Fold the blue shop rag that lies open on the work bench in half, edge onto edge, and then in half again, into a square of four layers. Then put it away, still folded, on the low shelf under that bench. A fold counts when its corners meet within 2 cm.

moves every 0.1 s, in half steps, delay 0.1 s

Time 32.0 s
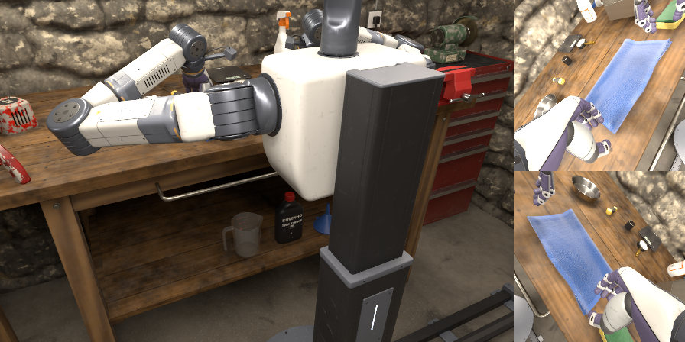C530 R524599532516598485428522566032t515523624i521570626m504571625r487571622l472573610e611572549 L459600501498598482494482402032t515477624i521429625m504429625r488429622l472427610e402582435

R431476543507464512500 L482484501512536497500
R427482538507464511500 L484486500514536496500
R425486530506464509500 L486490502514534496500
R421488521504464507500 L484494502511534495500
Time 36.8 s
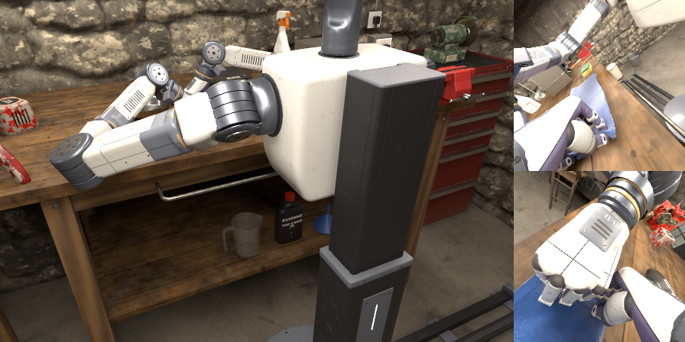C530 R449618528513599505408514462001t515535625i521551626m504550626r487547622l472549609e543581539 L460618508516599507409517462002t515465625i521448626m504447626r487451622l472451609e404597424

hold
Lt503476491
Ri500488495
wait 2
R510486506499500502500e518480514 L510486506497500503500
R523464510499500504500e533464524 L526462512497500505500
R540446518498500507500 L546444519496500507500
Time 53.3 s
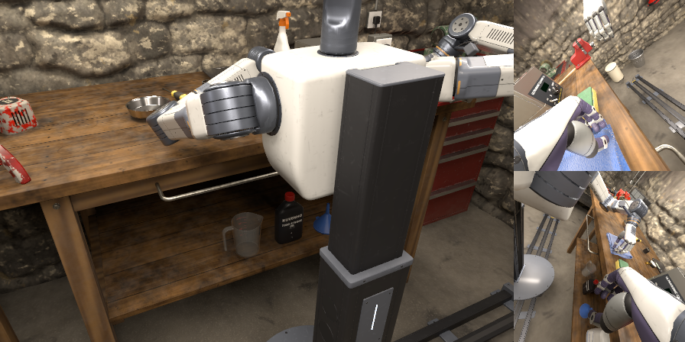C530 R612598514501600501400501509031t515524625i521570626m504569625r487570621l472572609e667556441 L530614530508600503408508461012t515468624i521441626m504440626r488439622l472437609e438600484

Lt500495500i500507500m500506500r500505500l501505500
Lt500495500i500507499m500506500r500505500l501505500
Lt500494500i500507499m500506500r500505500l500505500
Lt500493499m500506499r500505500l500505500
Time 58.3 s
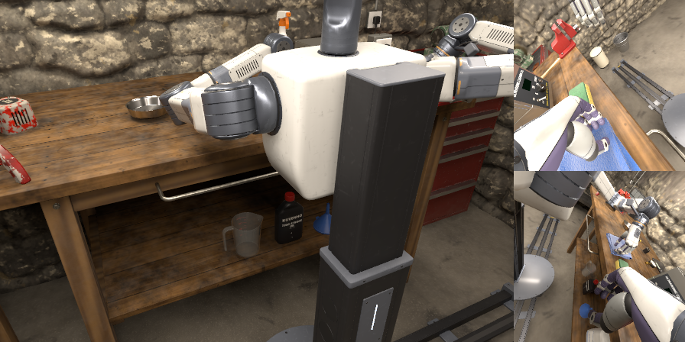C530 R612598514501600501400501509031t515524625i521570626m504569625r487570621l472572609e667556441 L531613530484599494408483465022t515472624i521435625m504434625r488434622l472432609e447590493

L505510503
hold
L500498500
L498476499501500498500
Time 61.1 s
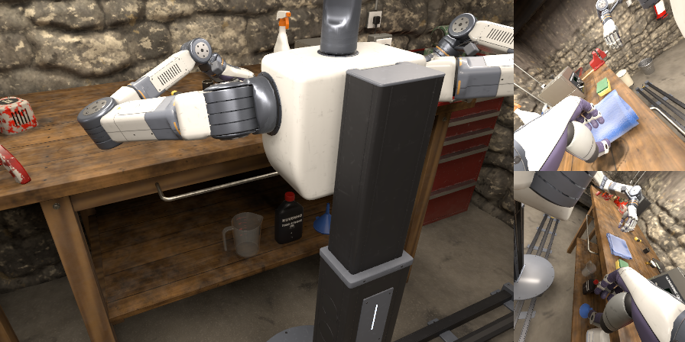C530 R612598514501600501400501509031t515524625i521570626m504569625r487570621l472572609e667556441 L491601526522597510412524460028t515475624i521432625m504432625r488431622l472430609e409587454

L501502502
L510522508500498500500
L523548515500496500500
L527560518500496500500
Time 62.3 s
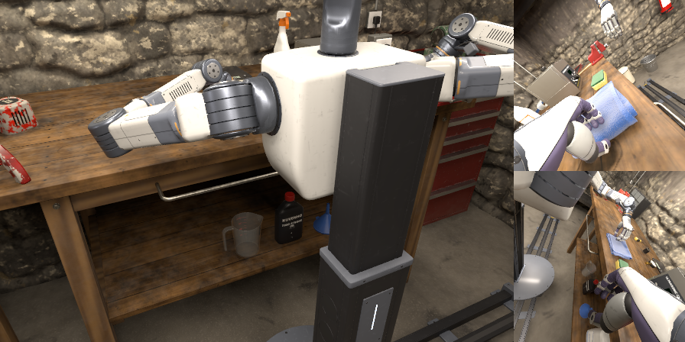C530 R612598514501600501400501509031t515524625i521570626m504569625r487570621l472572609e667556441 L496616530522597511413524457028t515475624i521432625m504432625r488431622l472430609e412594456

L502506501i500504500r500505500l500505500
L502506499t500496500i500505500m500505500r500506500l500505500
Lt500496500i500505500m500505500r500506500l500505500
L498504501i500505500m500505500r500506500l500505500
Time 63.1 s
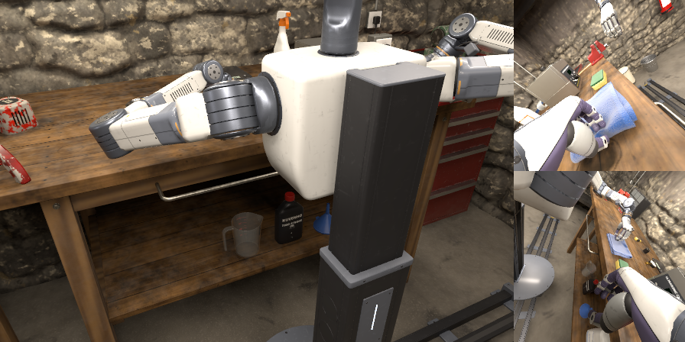C530 R612598514501600501400501509031t515524625i521570626m504569625r487570621l472572609e667556441 L497617530522597511413525457013t515468625i521440626m504441626r487444622l473443609e412595456

Lt500493499m500501499r500505500l500505500
Lt500496499i500505499m500502499l500504500
Lt500489497i500507498m500505499r500504499
Lt501482494i499511496m500507498
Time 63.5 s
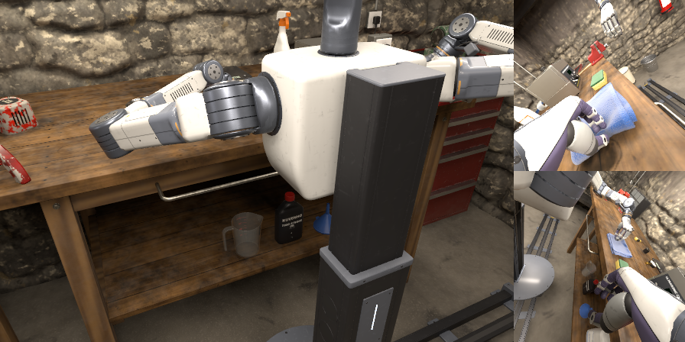C530 R612598514501600501400501509031t515524625i521570626m504569625r487570621l472572609e667556441 L497617530522597511413525457010t515467625i521442627m504442626r487448622l472448609e412595456

Lt502476491i499514494m501509496
Lm501508496
hold
hold
L503474505500500500500
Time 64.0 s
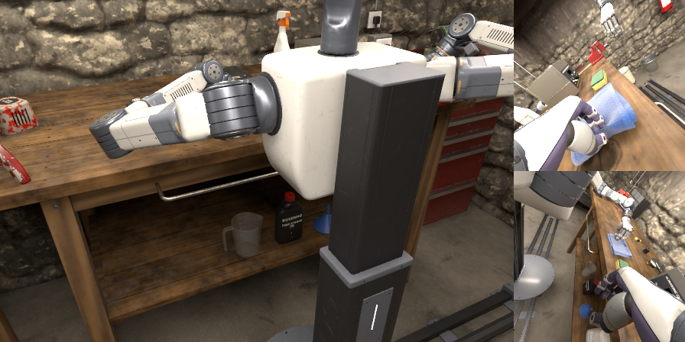C530 R612598514501600501400501509031t515524625i521570626m504569625r487570621l472572609e667556441 L497617530522597511413525457005t516464624i521443626m504444626r487450622l472449609e412595456

L509446510499498498500
L514416515501498498500
L518400514503498495500m500507497
L519390507503498495500
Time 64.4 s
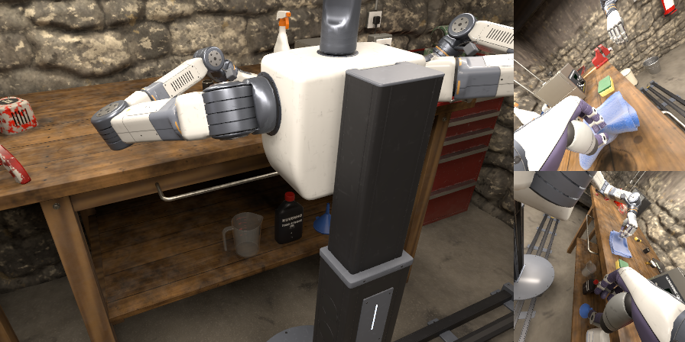C530 R612598514501600501400501509031t515524625i521570626m504569625r487570621l472572609e667556441 L499604532523597512414526457005t516464624i521443626m504444626r487451621l472449609e413591460

L515388500503496495500e503444528
L506390484503496495500e495444512
L497400466502494493500e488450493
L482422441502492493500
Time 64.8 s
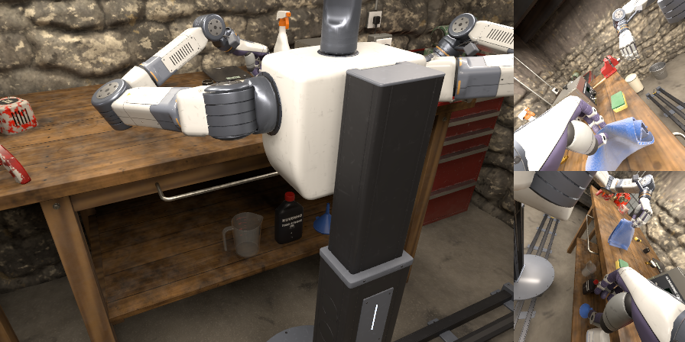C530 R612598514501600501400501509031t515524625i521570626m504569625r487570621l472572609e667556441 L502581531526595515416530455005t516464624i521443626m504444626r487451621l472449609e414581466

L468444418503490495500
L460468403501492496500
L454482398501492496500
L452494397501494498500
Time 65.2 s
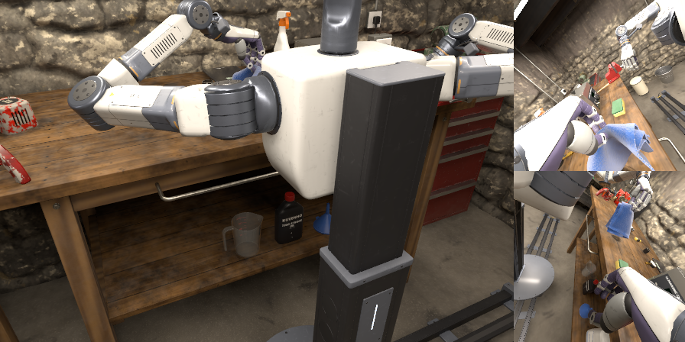C530 R612598514501600501400501509031t515524625i521570626m504569625r487570621l472572609e667556441 L495571514529594518420534450005t515463624i521443626m504444626r487451621l472449609e407575454

L452500399501494498500
L450502399499494498500
L449504402499494498500
L451506410499494498500
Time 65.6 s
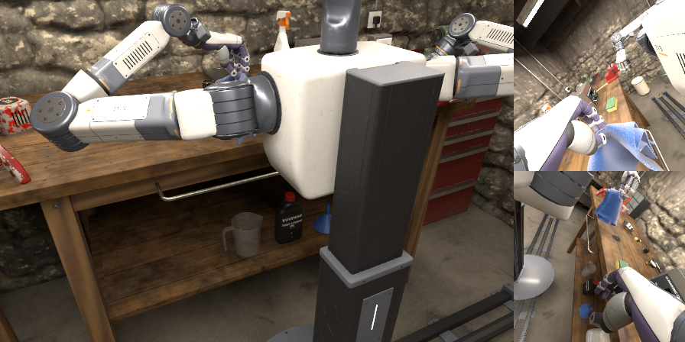C530 R612598514501600501400501509031t515524625i521570626m504569625r487570621l472572609e667556441 L485570493529593521423536446005t515463624i521443626m504444626r487451621l472449609e400575427

L454508419499494498500
L455510425499494498500e553422312
L456510429500494500500e578414320
L454510429500492500500e595434342
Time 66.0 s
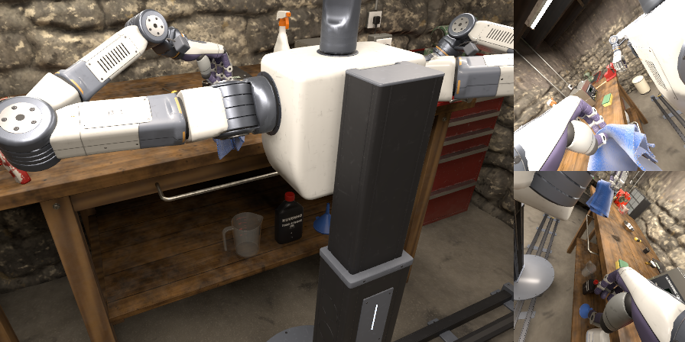C530 R612598514501600501400501509031t515524625i521570626m504569625r487570621l472572609e667556441 L475572476529593522426536443005t515463624i521443626m504444626r487451621l472449609e405565389

L447512425500492500500e605462360
L439518417499492498500i499513495e608500378
L435520412499492498500e603532398
L433522410500492500500e598548416
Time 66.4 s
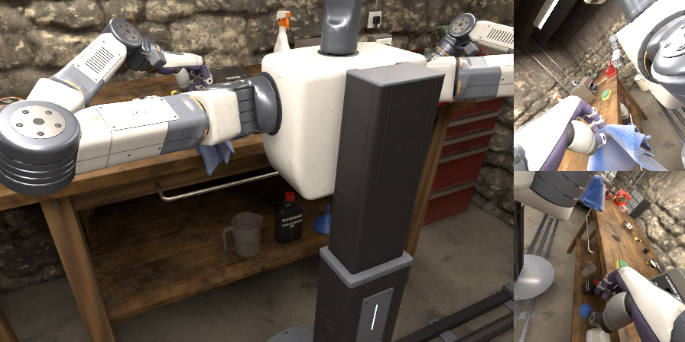C530 R612598514501600501400501509031t515524625i521570626m504569625r487570621l472572609e667556441 L464575460528593524430538439005t515463624i521443626m504444626r487451621l472449609e427557359

L440522421499492502500e582542441
L449520433499494502500e558548462
L459514449498496501500e536550480
L467510461498496501500e519548493
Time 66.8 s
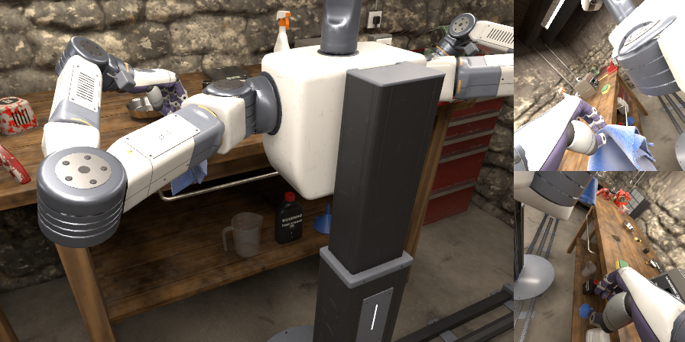C530 R612598514501600501400501509031t515524625i521570626m504569625r487570621l472572609e667556441 L453579444527592527433538436005t514463624i521443626m504444626r487451621l472449609e445566345

L480508478e508528498
L492504492e499514502
Le498498501
hold
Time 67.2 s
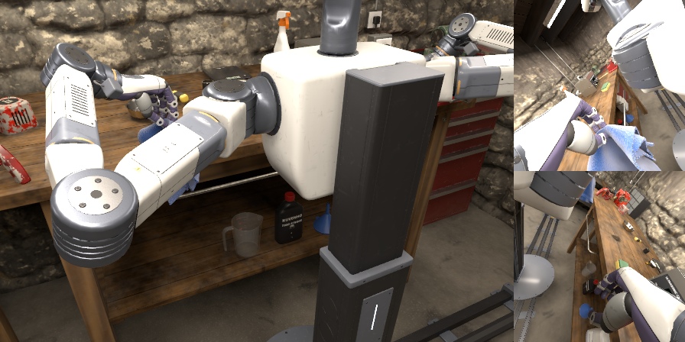C530 R612598514501600501400501509031t515524625i521570626m504569625r487570621l472572609e667556441 L449580440527593527434538435005t514463624i521443626m504444626r487451621l472449609e448573344

L500500500498500501500
L500500500
hold
hold
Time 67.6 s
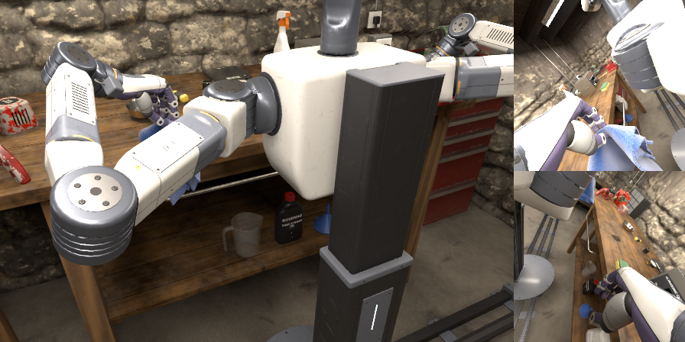C530 R612598514501600501400501509031t515524625i521570626m504569625r487570621l472572609e667556441 L449580440526593526434537435005t514463624i521443626m504444626r487451621l472449609e447573344

hold
hold
hold
hold
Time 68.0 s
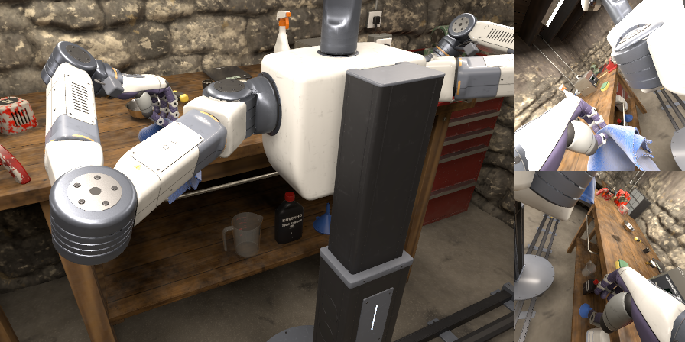C530 R612598514501600501400501509031t515524625i521570626m504569625r487570621l472572609e667556441 L449580440526593526434537434005t514463624i521443626m504444626r487451621l472449609e447573344

hold
R500502500 L500502500
R500508500e500508500 L500508500e500514500
R500516500e500516500 L500516500e498522501
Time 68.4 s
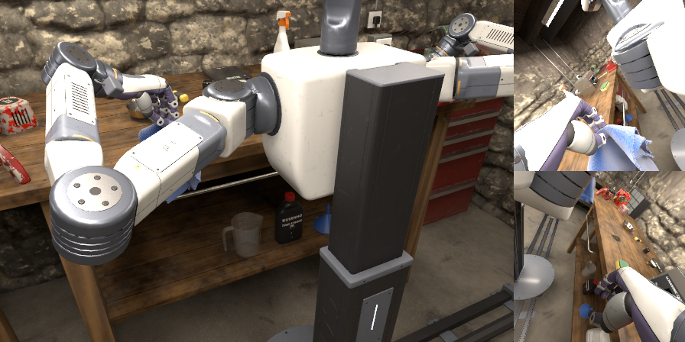C530 R612599514501600501400501509031t515524625i521570626m504569625r487570621l472572609e667556441 L449581440526593526434537434005t514463624i521443626m504444626r487451621l472449609e447573344

R500524500e500524500 L500522500e498526501
R500528500e500530500 L500528500e500528500
R500534500e500536500 L500534500e500536500
R500542500e500542500 L500542500e502542499
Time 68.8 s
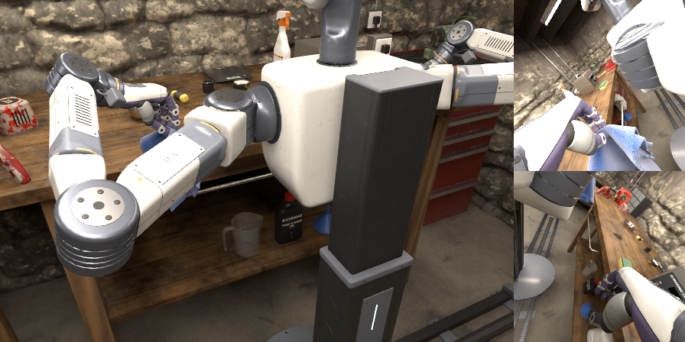C530 R612604514501600501400501509031t515524625i521570626m504569625r487570621l472572609e667561441 L449586440526593526434537435005t514463624i521443626m504444626r487451621l472449609e447578344

R500548500e500544500 L500546500e502544499
R500552500e500544500 L500552500e506544498
R500544500e500538500 L500544500e504538499
R500534500e500532500 L500534500e499534498
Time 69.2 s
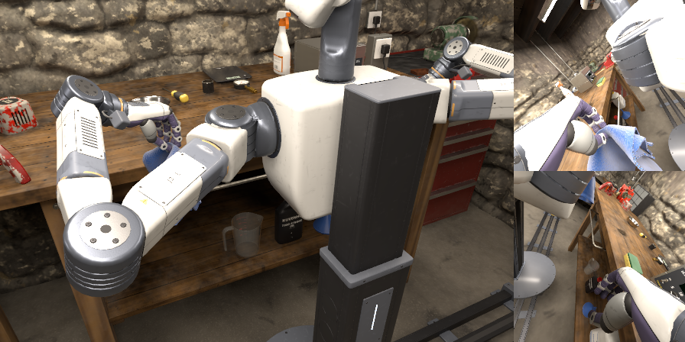C530 R612614514501600501400501509031t515524625i521570626m504569625r487570621l472572609e667570441 L449596440527593526434537434005t514463624i521443626m504444626r487451621l472449609e448587344

R500538500e500536500 L500536500e500536500
R500538500e500538500 L500538500e502538499
R500532500e500534500 L500534500e502534499
R500528500e500530500 L500530500e500530500
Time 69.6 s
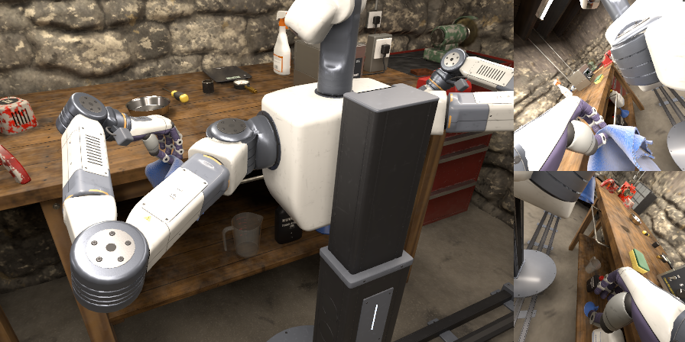C530 R612622514501600501400501509031t515524625i521570626m504569625r487570621l472572609e667577441 L449604440527593526434537434005t514463624i521443626m504444626r487451621l472449609e448594344

R500532500e500530500 L500530500e499530498
R500536500e500534500 L500534500e500534500
R500534500e500536500 L500534500e500536500
R500534500e500536500 L500536500e500536500
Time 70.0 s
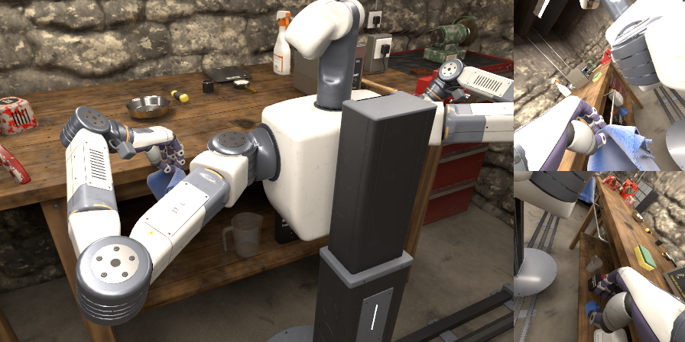C530 R612629514501600501400501509031t515524625i521570626m504569625r487570621l472572609e667584441 L449611440526593526434537434005t514463624i521443626m504444626r487451621l472449609e448601344

R500538500e500536500 L500536500e500536500
R500536500e500536500 L500536500e500536500
R500532500e500536500 L500532500e500536500
R500534500e500534500 L500534500e500536500
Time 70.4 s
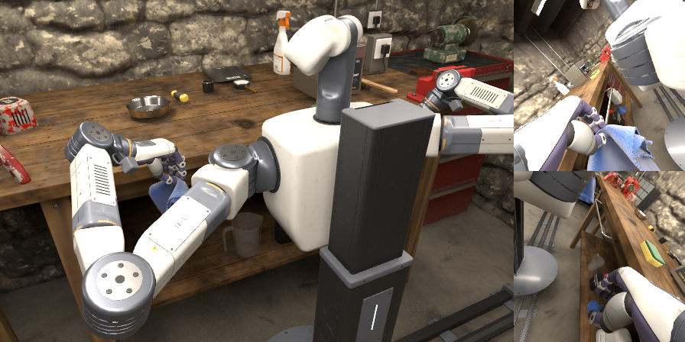C530 R612636514501600501400501509031t515524625i521570626m504569625r487570621l472572609e667591441 L449618440526593526434537434005t514463624i521443626m504444626r487451621l472449609e448608344

R500536500e500534500 L500534500e501532498
R499536498e500536500 L500534500e499534498
R502532499e500536500 L500532500e498536499
R500536500e500536500 L500536500e498538501
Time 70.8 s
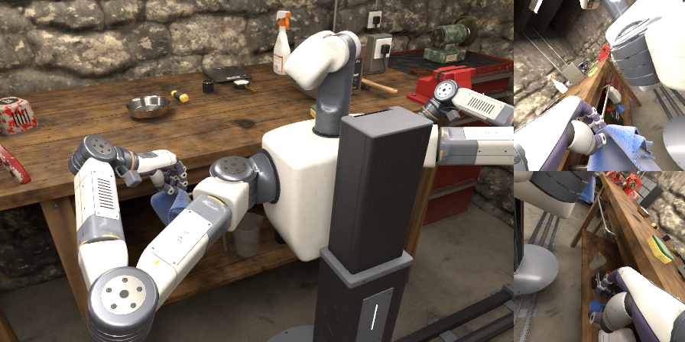C530 R612643514501600501400501509031t515524625i521570626m504569625r487570621l472572609e667599441 L449625440526593526434537434005t514463624i521443626m504444626r487451621l472449609e448616344

R500540500e500538500 L500540500e499540498
R500540500e500540500 L500540500e500542500
R500540500e500540500 L500540500e502540499
R500536500e500536500 L500536500e502536499
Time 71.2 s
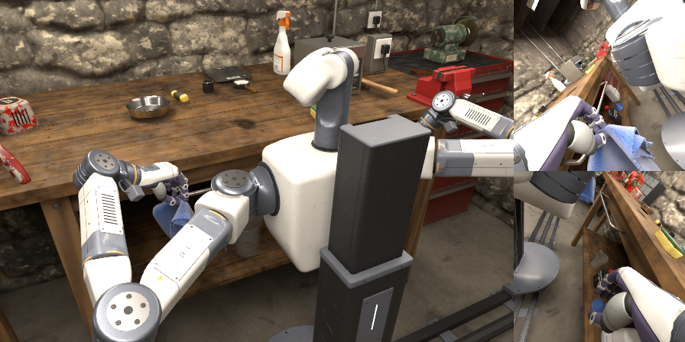C530 R612651514501600501400501509031t515524625i521570626m504569625r487570621l472572609e667607441 L449633440526593526434537434005t514463624i521443626m504444626r487451621l472449609e448624344

R500534500e500534500 L500534500e502534499
R500528500e500532500 L500530500e500532500
R500534500e500532500 L500534500e499532498
R500538500e500536500 L500536500e500536500
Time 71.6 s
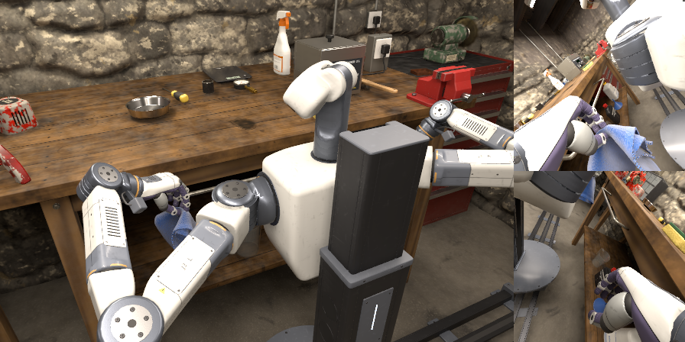C530 R612658514501600501400501509031t515524625i521570626m504569625r487570621l472572609e667614441 L449640440526593526434537434005t514463624i521443626m504444626r487451621l472449609e448631344

R500536500e500538500 L500536500e500538500
R500536500e500538500 L500536500e500538500
R500538500e500538500 L500538500e500538500
R500538500e500538500 L500538500e500538500
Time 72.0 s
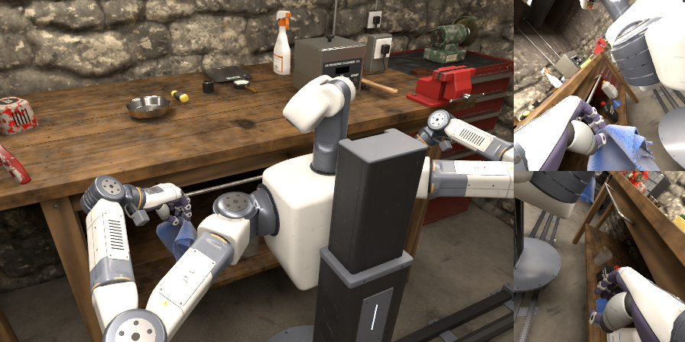C530 R612666514501600501400501509031t515524625i521570626m504569625r487570621l472572609e667622441 L449648440526593526434537434005t514463624i521443626m504444626r487451621l472449609e448639344

R500536500e500538500 L500536500e500538500
R500536500e500536500 L500536500e500538500
R500536500e500536500 L500534500e500536500
R500536500e500534500 L500534500e500534500
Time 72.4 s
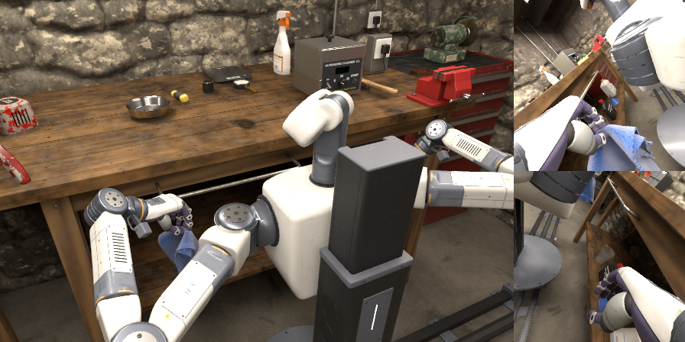C530 R612674514501600501400501509031t515524625i521570626m504569625r487570621l472572609e667629441 L449656440526593526434537434005t514463624i521443626m504444626r487451621l472449609e448647344

R500536500e500534500 L500536500e501534498
R500538500e500536500 L500538500e502536499
R500536500e500536500 L500536500e502536499
R500530500e500532500 L500530500e500532500
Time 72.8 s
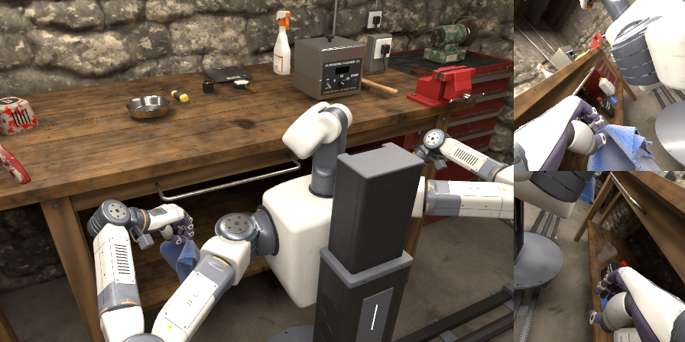C530 R612682514501600501400501509031t515524625i521570626m504569625r487570621l472572609e667637441 L449664440527593526434537434005t514463624i521443626m504444626r487451621l472449609e448654344

R500530500e500532500 L500530500e500532500
R500532500e500532500 L500532500e500532500
R500532500e500532500 L500530500e500532500
R500532500e500530500 L500530500e499530498
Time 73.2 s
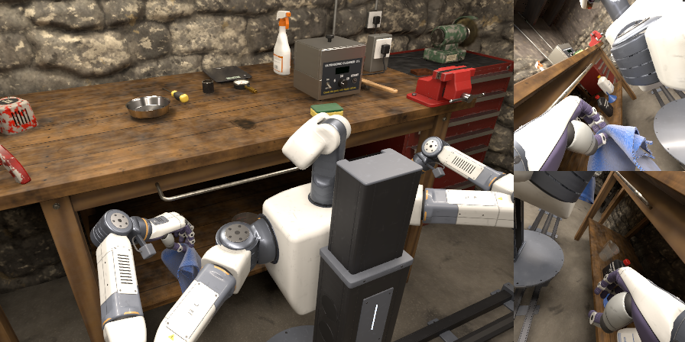C530 R612688514501600501400501509031t515524625i521570626m504569625r487570621l472572609e667644441 L449670440526593526434537435005t514463624i521443626m504444626r487451621l472449609e448661344

R500532500e500534500 L500532500e500534500
R500534500e500534500 L500534500e500536500
R500532500e500534500 L500532500e500534500
R500526500e500532500 L500526500e498532501
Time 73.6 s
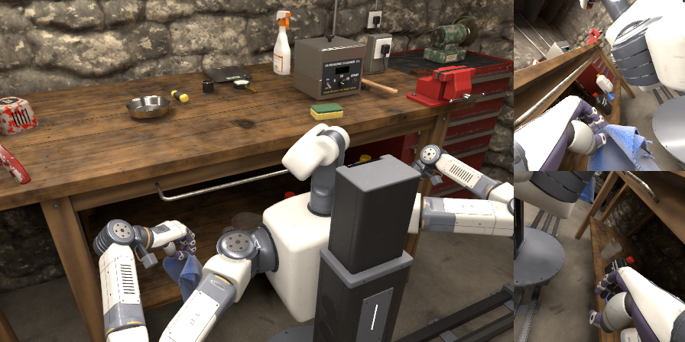C530 R612695514501600501400501509031t515524625i521570626m504569625r487570621l472572609e667650441 L449677440526593526434537434005t514463624i521443626m504444626r487451621l472449609e448668344

R500518500e500530500 L500518500e496528501
R500512500 L500512500e498516501
Le501506498
hold
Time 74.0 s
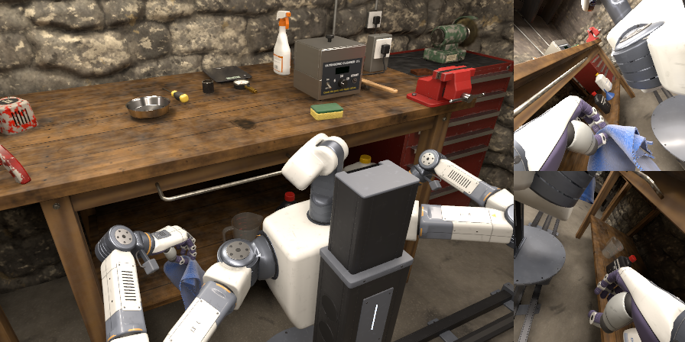C530 R612698514501600501400501509031t515524625i521570626m504569625r487570621l472572609e667656441 L449680440526593526434537435005t514463624i521443626m504444626r487451621l472449609e447673344

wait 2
L499504502
L493524512501496498500
L488546524505492497500
L481568538507486494500
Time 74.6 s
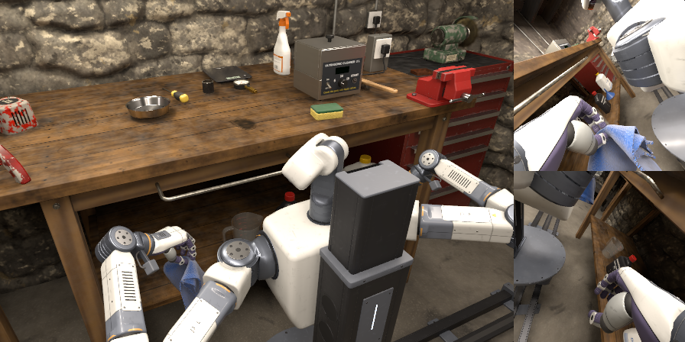C530 R612698514501600501400501509031t515524625i521570626m504569625r487570621l472572609e667656441 L449682441527593527435538434005t514463624i521443626m504444626r487451621l472449609e447673344

L474580550509482494500
R500500500 L468580565509478494500
L462570576509474495500
L460556583507472496500
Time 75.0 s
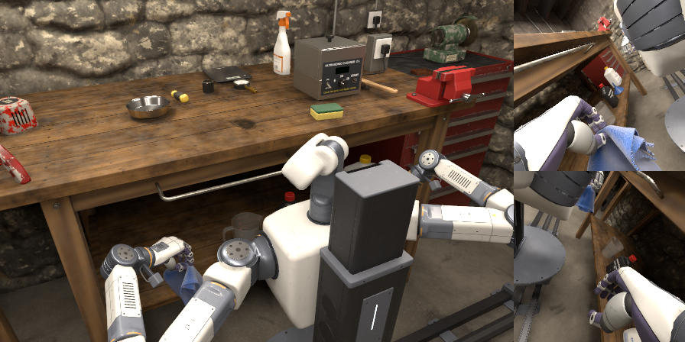C530 R612698514501600501400501509031t515524625i521570626m504569625r487570621l472572609e667656441 L444697451528590535445544429005t514463624i521444626m504444626r487451621l472449609e445674345

L457542588508470498500
L456530592508468498500
L455524597508466498500
L454522599508466498500
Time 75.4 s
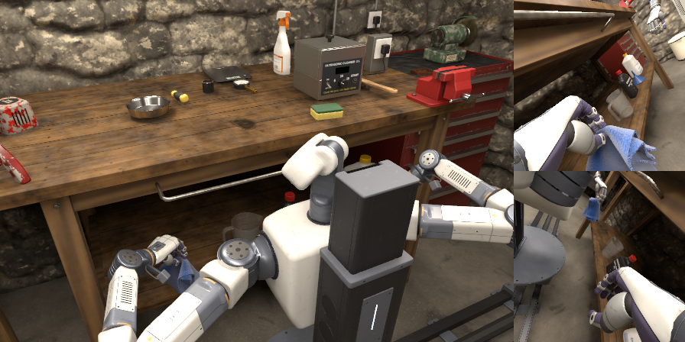C530 R612698514501600501400501509031t515524625i521570626m504569625r487570621l472572609e667656441 L435707470522587544462549422004t513463624i521444626m504443626r487451621l472449609e433673353

L454520599508466498500
L454518599506466500500
L456514592504468501500
L472508565504478501500
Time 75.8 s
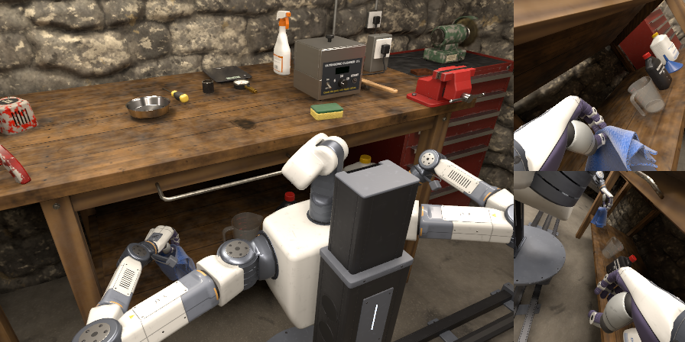C530 R612698514501600501400501509031t515524625i521570626m504569625r487570621l472572609e667656441 L425712490512585552481553417004t512463624i521444626m504443626r487451621l472449609e419669366

L486502535504488501500
L492498517504494501500
L493500512502494499500
L489500511500494500500
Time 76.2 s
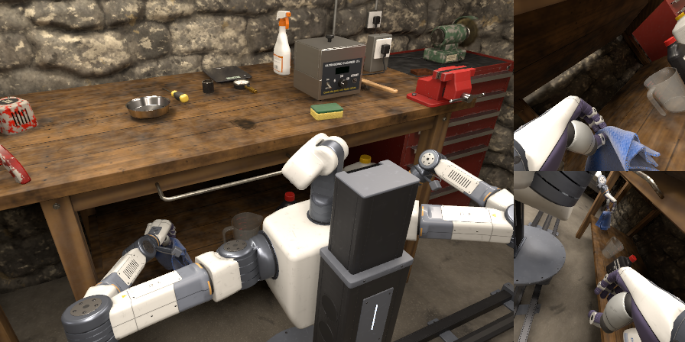C530 R612698514501600501400501509031t515524625i521570626m504569625r487570621l472572609e667656441 L421713500506584555490555417004t512463624i521444626m504443626r487451621l472449609e413665375

L490502511500494500500e493472519
Re498502501 L493500514e490470523
Re499500498 L498502515502498499500e488468526
L495500512502496499500
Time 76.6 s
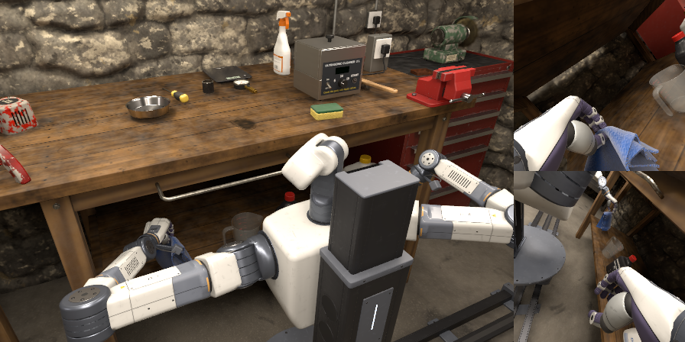C530 R612698514501600501400501509031t515524625i521570626m504569625r487570621l472572609e667656441 L419713502504583555493555417004t512463624i521444626m504443626r487451621l472449609e411660379

Re498500501 L494502510502496499500e494468524
L495502512500496500500e493462527
Re500500500 L498506515500496500500e492472531
L498504517
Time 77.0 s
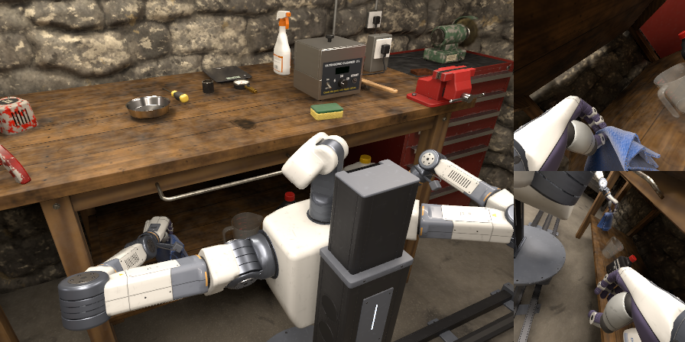C530 R612698514502600501400501509031t515524625i521570626m504569625r487570621l472572609e667657441 L418713505503583556495556417004t512463624i521444626m504443626r487451621l472449609e409653384

L495500514502496499500
L493502514500494500500
L489504522501492502500
L484506533502490501500
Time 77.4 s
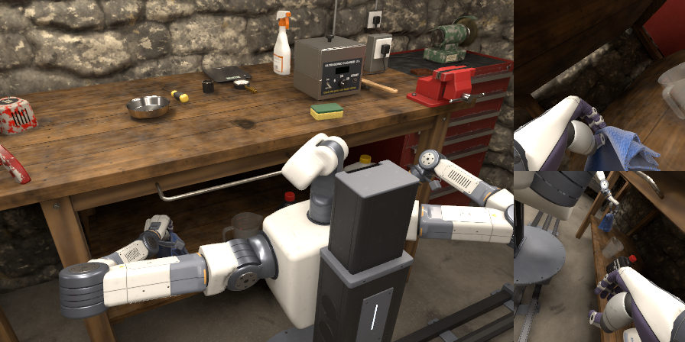C530 R612698514501600501400501509031t515524625i521570626m504569625r487570621l472572609e667656441 L417714508502583556498556417004t512463624i521444626m504443626r487451621l472449609e407652388

L482506540502488499500e485504543
L480506541502486499500e486496549
L479506545502484499500e487476561
L475508561502482501500e488460596
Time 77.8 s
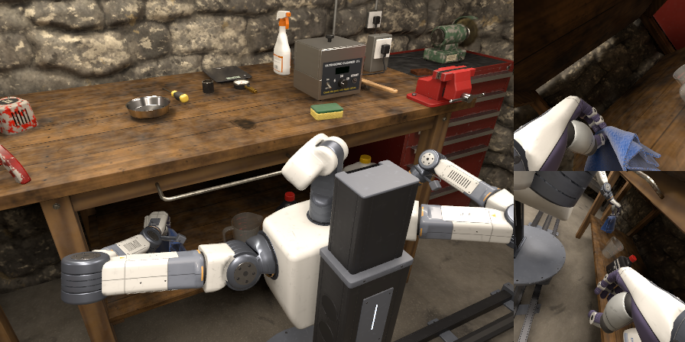C530 R612698514502600501400501509031t515524625i521570626m504569625r487570621l472572609e667656441 L413715516497582557504557418004t511463624i521444626m504443626r487451621l472449609e405651397

L469512577502478501500
L465514588502474501500
L461516593504472501500
L464514588504474501500
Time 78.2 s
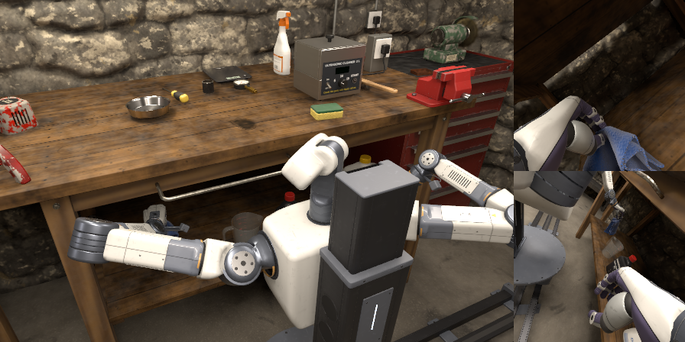C530 R612698514502600501400501509031t515524625i521570626m504569625r487570621l472572609e667656441 L407717531488581557517558420004t511463624i521445626m504443626r487451621l472449609e403642420

L465514580502476501500
L473510563502482501500
L479508547502486501500
L487510537500490500500e524488560
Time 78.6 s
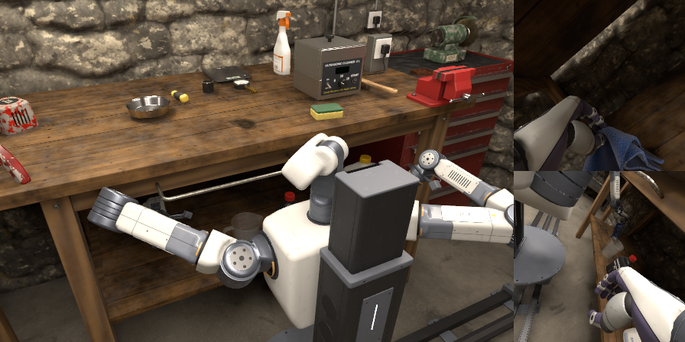C530 R612698514501600501400501509031t515524625i521570626m504569625r487570621l472572609e667656441 L399720547478580556529560426004t511463624i521445625m504443626r487451621l472449609e407641442

L496514538496494501500e534474565
L499508513498498501500 B501500500
L502508514498500501500
B500500500
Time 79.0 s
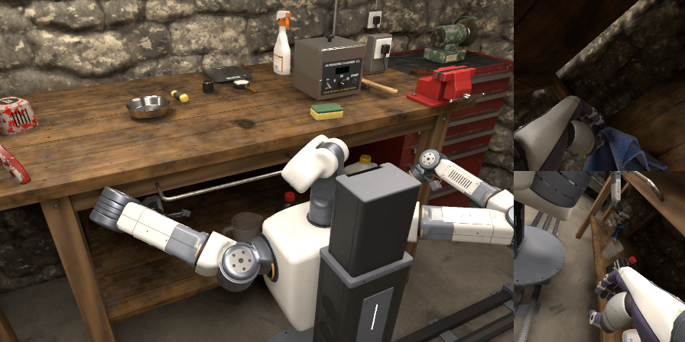C530 R611697513501600502400501508031t515524625i521570626m504569625r487570621l472572609e667656441 L396719547476579556533561428004t511463624i521445625m504443626r487451621l472449609e407641444

L506508513 B500500500
hold
L501508510498500501500
hold
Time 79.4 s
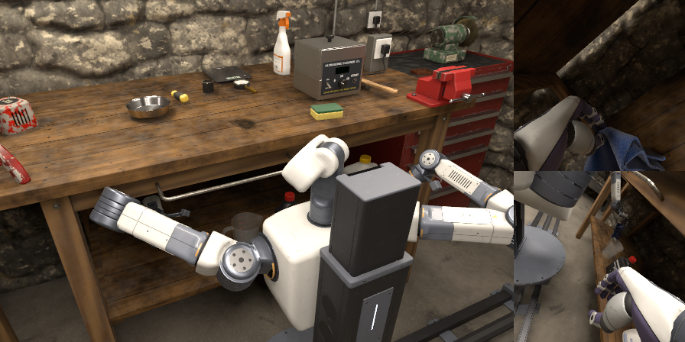C530 R612697513501600502400501508031t515524625i521570626m504569625r487570621l472572609e667656441 L396719547476579556533561428004t511463624i521445625m504443626r487451621l472449609e407641444

hold
L500508508498500501500
hold
hold
